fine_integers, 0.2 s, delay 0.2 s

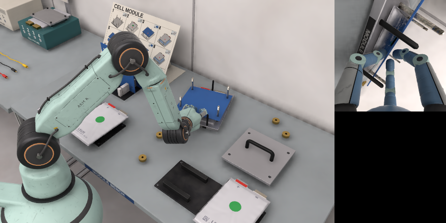R 387 -440 54, 90 -23 -38, 36 -10 93, 12, tips 0 -16 147, 12 7 146, -11 6 146. Base. Camera -670 -507 991, 74 13 -66, 16 -99 -2
38659,-43986,5385,16340,12561,8602,1229,0,-1572,14706,1200,683,14644,-1127,629,14636,0,0,0

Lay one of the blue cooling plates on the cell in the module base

34396,-42890,6783,16313,12556,8621,1170,0,-1387,14609,1170,623,14656,-1165,638,14651,15,-4,3
